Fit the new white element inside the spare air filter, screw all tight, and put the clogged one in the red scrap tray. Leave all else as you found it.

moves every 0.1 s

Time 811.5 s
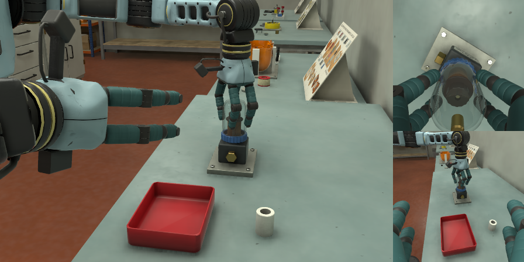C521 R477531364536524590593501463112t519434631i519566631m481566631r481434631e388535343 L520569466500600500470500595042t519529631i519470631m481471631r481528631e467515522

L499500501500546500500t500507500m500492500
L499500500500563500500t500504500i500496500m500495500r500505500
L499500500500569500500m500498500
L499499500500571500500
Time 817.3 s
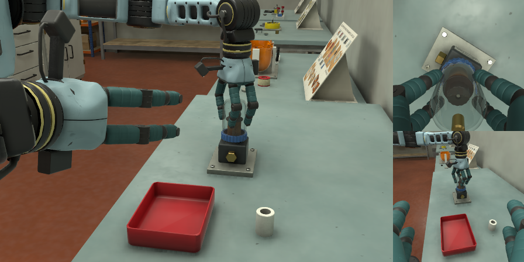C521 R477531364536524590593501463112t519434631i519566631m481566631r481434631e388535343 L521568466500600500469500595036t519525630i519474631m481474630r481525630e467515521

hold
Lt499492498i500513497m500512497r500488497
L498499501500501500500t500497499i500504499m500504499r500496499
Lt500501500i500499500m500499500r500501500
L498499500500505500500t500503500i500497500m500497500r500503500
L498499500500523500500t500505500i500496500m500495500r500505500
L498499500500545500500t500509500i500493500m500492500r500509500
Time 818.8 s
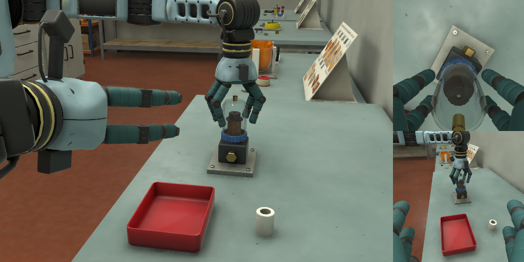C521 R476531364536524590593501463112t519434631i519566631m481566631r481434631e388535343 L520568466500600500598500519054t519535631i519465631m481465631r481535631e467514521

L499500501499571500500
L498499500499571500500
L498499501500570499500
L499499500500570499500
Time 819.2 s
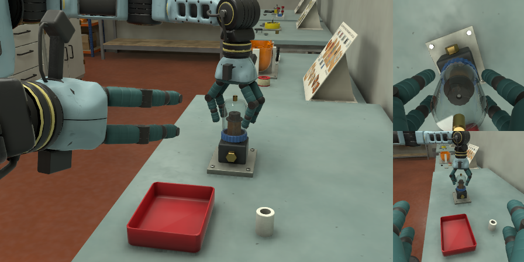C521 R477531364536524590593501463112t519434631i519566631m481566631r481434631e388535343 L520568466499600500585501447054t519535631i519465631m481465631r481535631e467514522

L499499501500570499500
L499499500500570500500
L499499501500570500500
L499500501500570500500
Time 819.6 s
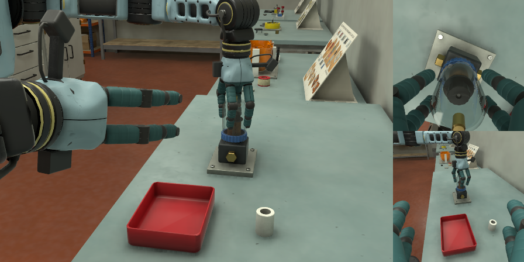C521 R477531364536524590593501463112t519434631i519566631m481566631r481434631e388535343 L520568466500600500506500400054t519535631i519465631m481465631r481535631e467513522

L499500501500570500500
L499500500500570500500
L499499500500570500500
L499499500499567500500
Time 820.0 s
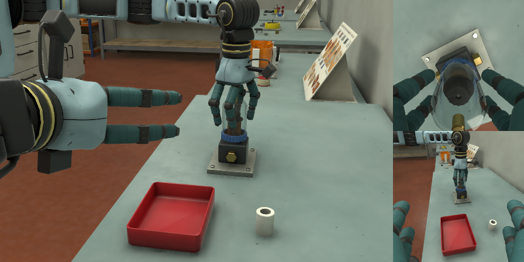C521 R476531364536524590593501463112t519434631i519566631m481566631r481434631e388535343 L520568466500600500429500429054t519535631i519465631m481465631r481535631e467513522

L499499501499547500500
L499499501500524500500
hold
hold
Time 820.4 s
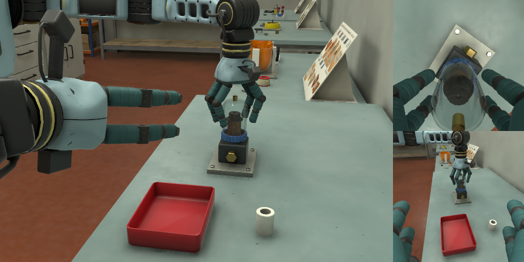C521 R476531364536524590593501463112t519434631i519566631m481566631r481434631e388535343 L520568466500600500407500464054t519535631i519465631m481465631r481535631e467513522

L498500501500500500500
hold
hold
Lt499494500i500506500m500506500r500494500
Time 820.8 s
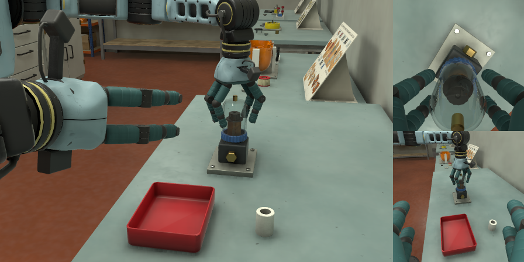C521 R476531364536524590593501463112t519434631i519566631m481566631r481434631e388535343 L520568466500600500407500464054t519535631i519465631m481465631r481535631e467513522

L499499500500499500500t499488500i500512500m500512500r500488500
Lt500488500i500512500m500512500r500488500
L499499500500495500500t500499500i500502500m500502500r500498500
L499499501500477500500t500496498i500506498m500506498r500495498
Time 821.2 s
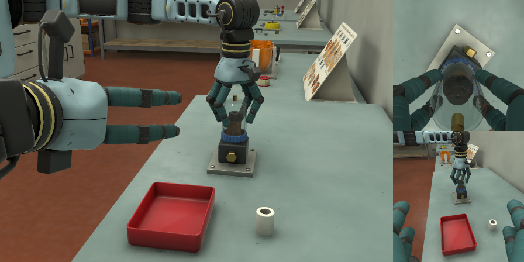C521 R476531364536524590593501463112t519434631i519566631m481566631r481434631e388535343 L520568466500600500408500460040t519528632i519472631m481472632r481527632e467513522

L499499501500456500500t500492497i500512496m500513496r500489496
L499499501500439500500i500512497r500489497
L499498501500433500500t500491498i500512497m500513497r500488497e501498497
L499498501500431500500t500490497i500514496m500514496r500487496
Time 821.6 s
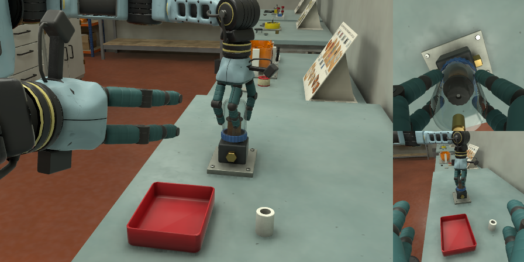C521 R477531364536524590593501463112t519434631i519566631m481566631r481434631e388535343 L520568466499600500455500411037t519527631i519474630m481474631r481525631e467513522

L499498501500431499500t500489497i500516496m500516495r500485495
L499498501500431499500
L499498501500431500500i500515496r500485496
L499498501500431500500
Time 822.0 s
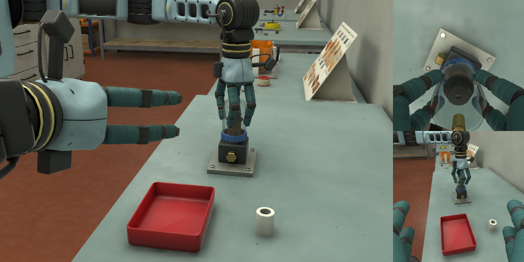C521 R476531364536524590593501463112t519434631i519566631m481566631r481434631e388535343 L520568466500600500536500407036t519526630i519474630m481474631r481525630e467513522

L499498501500431500500
L499498501500431500500
L499498501500431500500
L499498501500431500500
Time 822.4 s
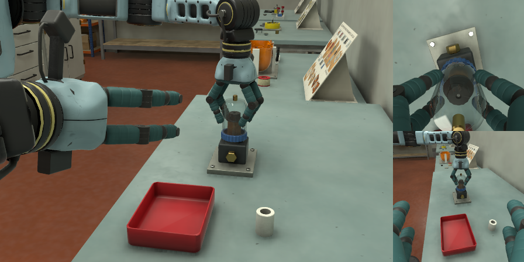C521 R477531364536524590593501463112t519434631i519566631m481566631r481434631e388535343 L520568466500600500593500464036t519526630i519474630m481474631r481525631e467514522

L499499502500431500500
L498499502500431500500
L498498502500430500500e501497498
L498498502500430500500
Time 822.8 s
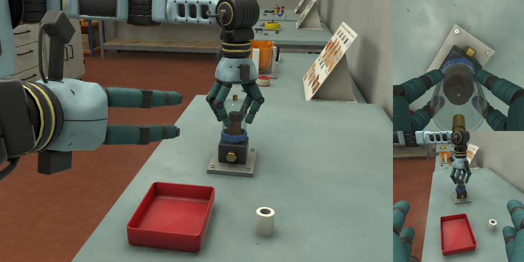C521 R477531364536524590593501463112t519434631i519566631m481566631r481434631e388535343 L520568466500600500589500545036t519526630i519474630m481474631r481525631e467514522

L498498502500431501500
L498499502500431501500
L498499501500431501500
L498499501500431500500
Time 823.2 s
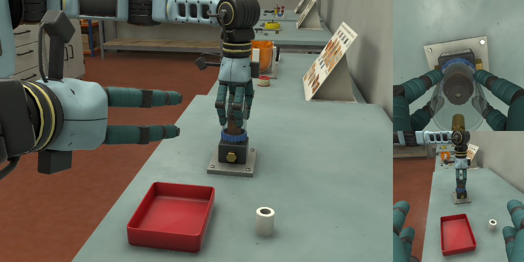C521 R477531364536524590593501463112t519434631i519566631m481566631r481434631e388535343 L521568466500600500527500596036t519526630i519474630m481474631r481525631e467514522

L498498501500435500500
L498497501500454500500
L498496501500476500500
hold
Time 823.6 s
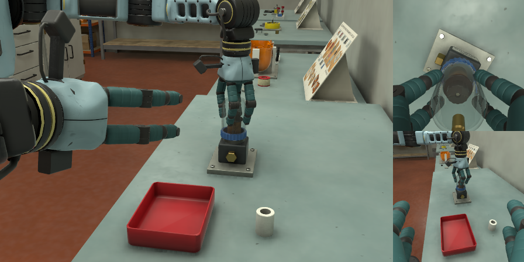C521 R477531364535524590593501463112t519434631i519566631m481566631r481434631e388535343 L520568466500600500477500597036t519526630i519474630m481474630r481525631e467514522

Lt499491498i501513497m501513497r501488497
Lt499493499i501510498m501510498r501491498
Li501510498m501510498r501491498
Li501510498r501491498
L499498500m501511497
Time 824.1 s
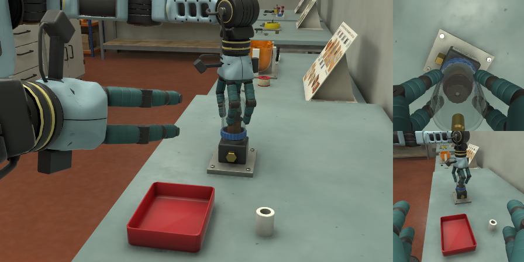C521 R477531364536524590593501463112t519434631i519566631m481566631r481434631e388535343 L520567466500600500476500597037t518526631i519473631m481474631r481525631e467514522

L499492500
L499484500
L499471501500502500500
L498458502500506500500t500492498i501511497m501512497r501490497
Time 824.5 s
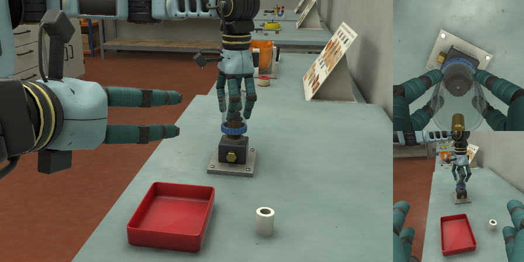C521 R477531364536524590593501463112t519434631i519566631m481566631r481434631e388535343 L520563466500600500477500597037t518526631i519473631m481474631r481525631e467513522

L494449505500517500500t500491498i501513497m501513497r501488497
L488448511500529500500t500490497i501515496m501515496r501486496
L479465521500542500500t500490497i501516495m501516495r501485496
L471487530500551500500i501516495m501516495r501485496
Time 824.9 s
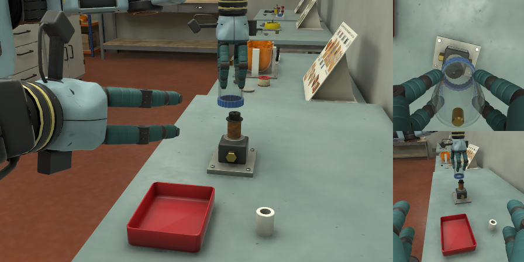C521 R476531364535524590593501463112t519434631i519566631m481566631r481434631e388535343 L517546469501600500506500600035t519525630i519474631m481474631r481525631e466507525

L466517535501556501500i501516495m501516495
L465539537501557501500
L466555535501558501500
L469561532500558501500
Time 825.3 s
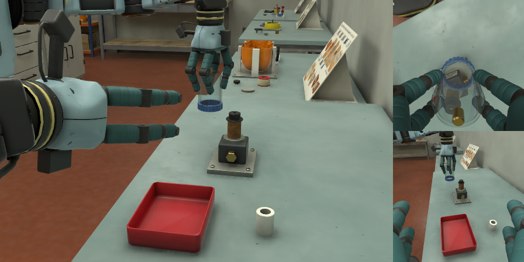C521 R476531364535524590593501463112t519434631i519566631m481566631r481434631e388535343 L506556481501600500567499574035t519525630i519474630m481474631r481525631e459511542

L472562527500557501500
L476559523500553501500
L482550516500544501500
L489540510500533500500
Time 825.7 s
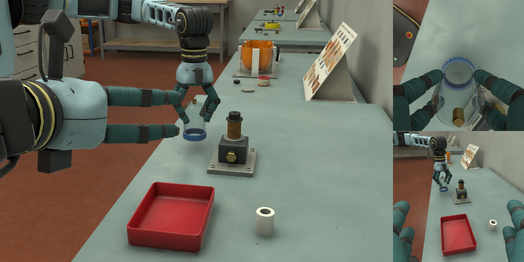C521 R476531364535524590593501463112t519434631i519566631m481566631r481434631e388535343 L498577490500600500598500519035t519525630i519474630m481474631r481525631e452516551

L494526505500519500500
L497514502e500500500
L498507501
Li501515496m501515496r501484496
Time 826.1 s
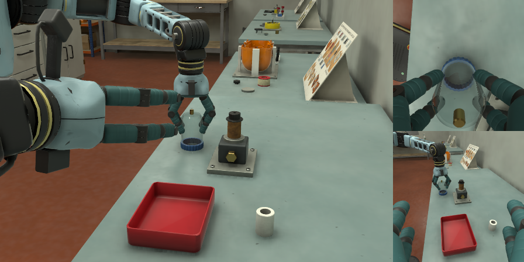C521 R476531364536524590593501463112t519434631i519566631m481566631r481434631e388535343 L497583491500600499600500502035t519526630i519475630m481475630r481526631e451516552

Li501515496m501514496r501484495
hold
hold
L500500501500500500500
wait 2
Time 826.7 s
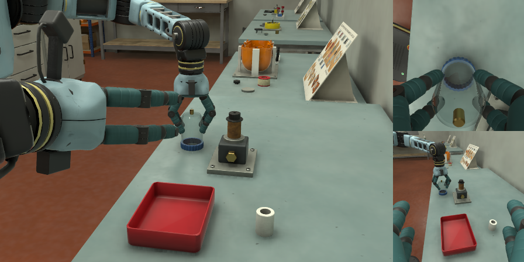C521 R476531364536524590593501463112t519434631i519566631m481566631r481434631e388535343 L497582491500600499600500502035t519525630i519474630m481475630r481526630e451516552

hold
L499499501m500516496
hold
hold
hold
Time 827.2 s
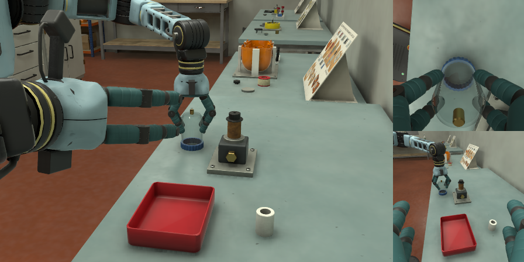C521 R477531364536524590593501463112t519434631i519566631m481566631r481434631e388535343 L497582491500600499600500502035t519525630i519474630m481475630r481526630e451516552

L499504500t500493498i500511497m500511497r500489497
L498507500500499500500t500498499i500503499m500503499r500497499
L498507500t500501500i500499500m500499500r500501500
L499506501t500503500i500496500m500496500r500503500
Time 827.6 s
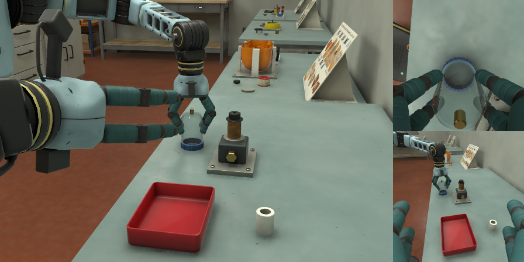C521 R476531364536524590593501463112t519434631i519566631m481566631r481434631e388535343 L497583491500600499600500503038t519527630i519473630m481474630r481528630e451516552

L499499501t500505500i500494500m500494500r500505500
L499487500t499511501i500488501m500488501r500511501
L498471500500501500500i500490501m500489501
L498461499500505500500t499506501i500494501m500493501r500507501
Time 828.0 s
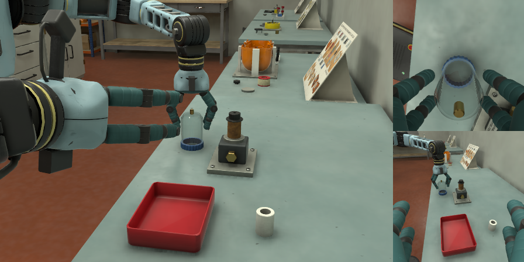C521 R477531364536524590593501463112t519434631i519566631m481566631r481434631e388535343 L497578491500600499600500502058t519537631i519463631m481463631r481537631e450516552

L498456497500517500500
L499457495501531500500
L502463491501546500500
L505470487501557500500
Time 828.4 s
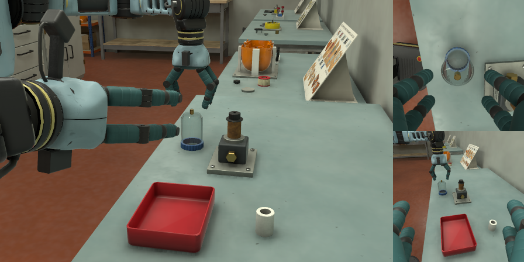C521 R476531364536524590593501463112t519434631i519566631m481566631r481434631e388535343 L497564489500600500593500464060t518538631i519462631m481462631r481538631e451513552

L508477483500564501500
L512483481500566500500
L515488481500567500500e516495479
L518492481500567499500
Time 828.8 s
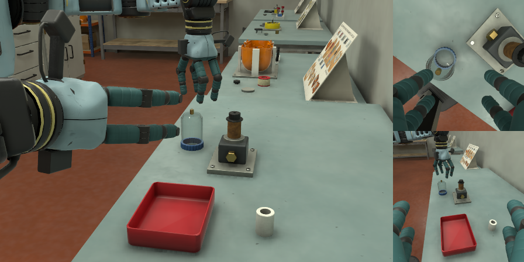C521 R477531364536524590593501463112t519434631i519566631m481566631r481434631e388535343 L502559483499600500539500408060t518538631i519462631m481462631r481538631e456512545

L520495481500567499500
L522497481500567499500
L525500481499567500500
L526503481499567500500
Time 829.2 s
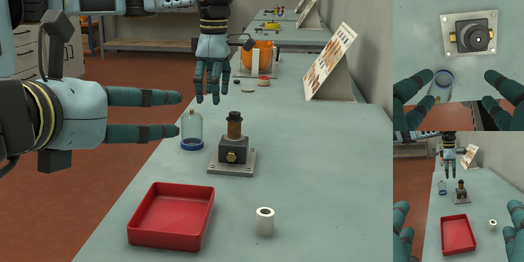C521 R477531364536524590593501463112t519434631i519566631m481566631r481434631e388535343 L510558476499600500460500408060t518538631i519462631m481462631r481538631e462511536

L525507484499566499500
L523510487500566498500
L520512492500567498500
L516513496500567499500
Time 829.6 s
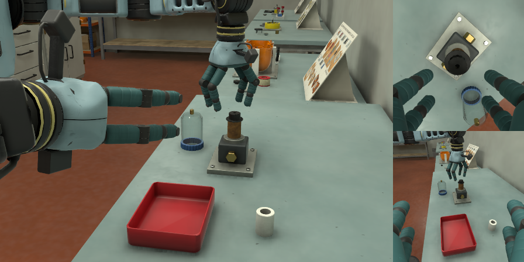C521 R477531364536524590593501463112t519434631i519566631m481566631r481434631e388536343 L518561471499600500406499465060t518538631i519462631m481462631r481538631e465512527

L512513499499565499500
L510513500499560499500
L507510499500548499500
L504507499500535499500
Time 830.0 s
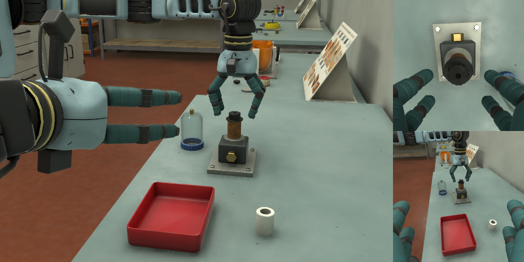C521 R477531364536524590593501463112t519434631i519566631m481566631r481434631e388536343 L522566471500600500405500531060t518538631i519462631m481462631r481538631e466513524

L502503499500519500500
L500501500500509500500
hold
hold
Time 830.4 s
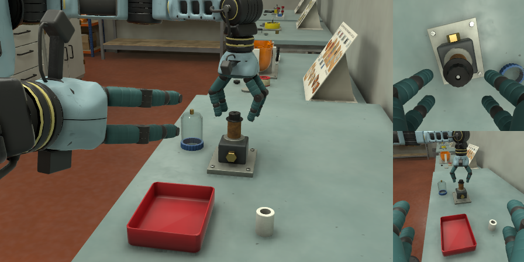C521 R476531364536524590593501463112t519434631i519566631m481566631r481434631e388536343 L522566471500600500410500543060t518538631i519462631m481462631r481538631e466513523

hold
L499498500500499499500t500488500i500512500m500512500r500488500
hold
Lt500488500i500512500m500512500r500488500
L499499500500499500500t500488500i500512500m500513500r500487500
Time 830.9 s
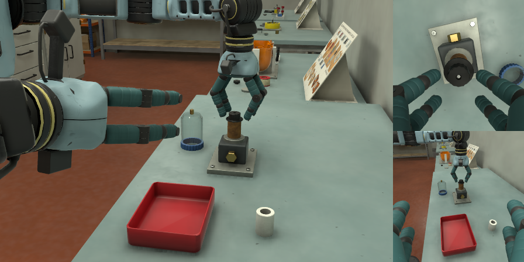C521 R477531364536524590593501463112t519434631i519566631m481566631r481434631e388535343 L522566470500600500409500542038t518527631i519472631m481472631r481528631e466513524

Lt500488500i500512500m500513500r500487500
L498499501499496500500t500489500i500512500m500513500r500487500
L495499502499477500500t500494498i500510497m500510497r500490497
L492500502500455500500t500485493i500523489m500522489r500478489
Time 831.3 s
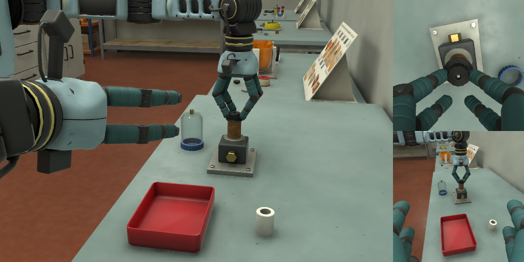C521 R476531364536524590593501463112t519434631i519566631m481566631r481434631e388535343 L522566470500600500408500539021t518518632i519481632m481484632r481516632e466513524

L489500501500438500500t500476486i500536477m500531479r500469479e498499506
L488499499500431500500m500526482r500474482
L488499497499430500500t500475487i500536477m500522484r500478484
L489499495499429500500r500478484
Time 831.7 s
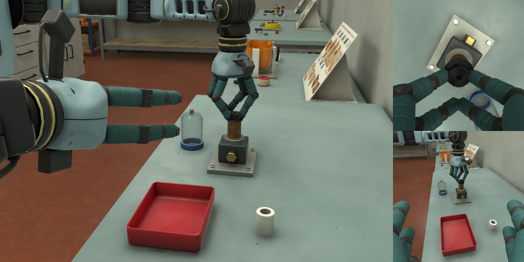C521 R477531364535524590593501463112t519434631i519566631m481566631r481434631e388535343 L519566471501600500405501469019t518518630i519483631m481495626r481505626e465513527

L490498493499429500500m500522484
L492498491500429500500
L494498490500430500500
L496498489499430500500
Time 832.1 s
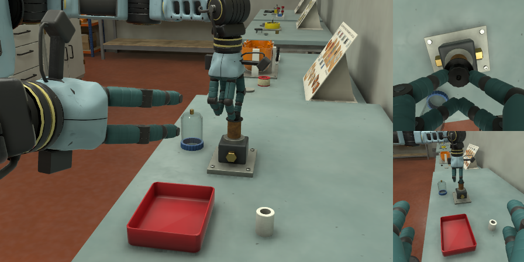C521 R477531364536524590593501463112t519434631i519566631m481566631r481434631e388535343 L516566467500600500470500405019t518518630i519483631m481495626r481505626e466514526

L499498489499429500500
L501498489499429500500
L504498490499429500500
L506498491500430500500
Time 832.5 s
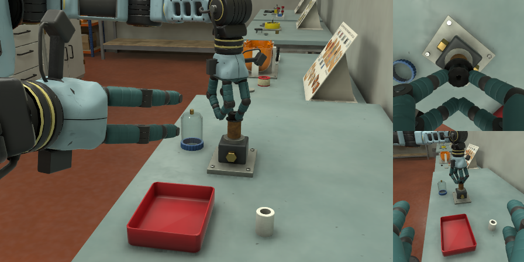C521 R477531364536524590593501463112t519434631i519566631m481566631r481434631e388535343 L516566464500600500552500415019t518518630i519483631m481495626r481505626e467515522

L507498493500430499500
L509498495500430499500e504497485
L510498497500429499500
L510498499499429499500
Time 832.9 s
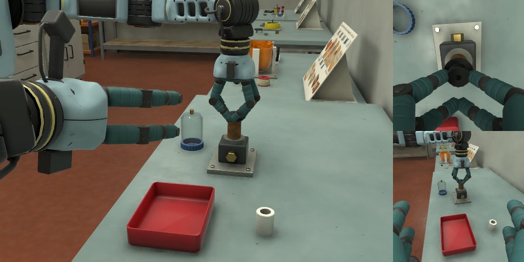C521 R477531364536524590593501463112t519434631i519566631m481566631r481434631e388535343 L520566461500600500599500483019t518517630i519482631m481495626r481505626e467515518

L510498502500430499500i500537476
L509498504500430500500
L508498506500430500500
L507498509500429500500
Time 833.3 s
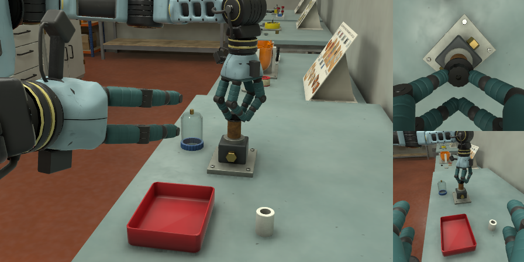C521 R477531364536524590593501463112t519434631i519566631m481566631r481434631e388535343 L523566462500600500578500563019t518518630i519483631m481495626r481505626e468515516

L505498510500429499500
L503498511500430500500
L501498512500430500500
L498498511500434500500
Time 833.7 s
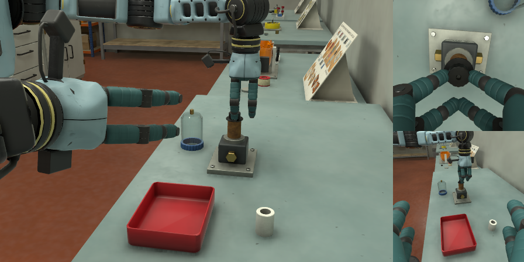C521 R477531364536524590593501463112t519434631i519566631m481566631r481434631e388535343 L525566466500600500504500600019t518517630i519483631m481495626r481505626e468516517

L498498508500453500500
hold
L498498502500492500500
hold
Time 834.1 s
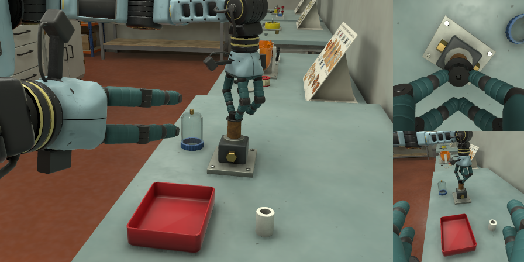C521 R476531364536524590593501463112t519434631i519566631m481566631r481434631e388535343 L525566468500600500464500593019t518518630i519483631m481495626r481505626e467516519

hold
hold
L499499500500501500500t500481492i499530484m500517489r500482489
Lt500493498i500511496m500506497r500494497
L499498500500501500500t500501500i500499500m500499500r500501500
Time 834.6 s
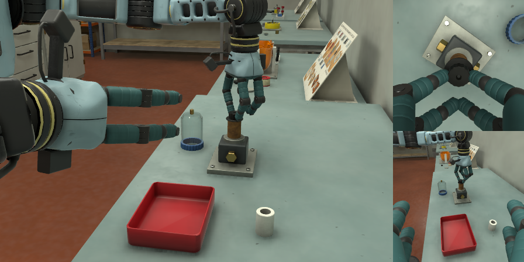C521 R476531364536524590593501463112t519434631i519566631m481566631r481434631e388535343 L525566468501600500464500593020t518518630i519482631m481494626r481506626e467516519

L499499500500505500500t500503500i500497500m500497500r500503500
L500499497500524500500t500505500i500495500m500496500r500505500
L500499493500545500500t500509500i500492500m500486503r500514503
L498499490500562500500t500507501m500485504r500515504
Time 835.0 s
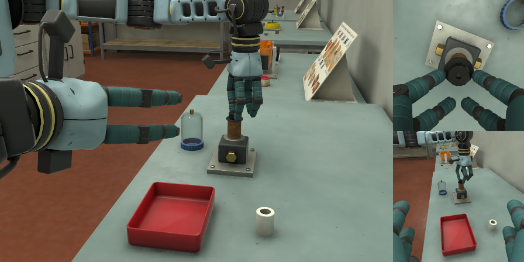C521 R477531364536524590593501463112t519434631i519566631m481566631r481434631e388535343 L525565466500600500496500600033t518525630i519476631m481486628r481514628e467516518

L497500490500568500500t500503501i500496501m500486504r500514504
L494500490500570500500i500499500m500491502r500509502
L493499491500571500500
L491499492500571499500m500497501
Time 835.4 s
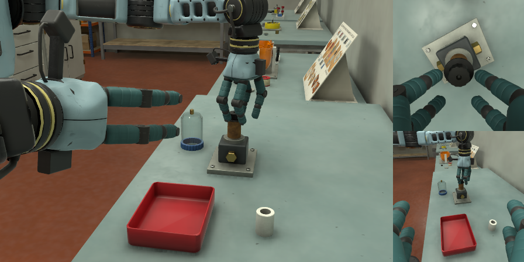C521 R477531364536524590593501463112t519434631i519566631m481566631r481434631e388535343 L524566463500600500572500569037t518527631i519474631m481475631r481525631e468515516

L489499494500571499500r500502501
L488499497500570500500
L487499500501570500500m500499500r500501500
L488499502501570500500
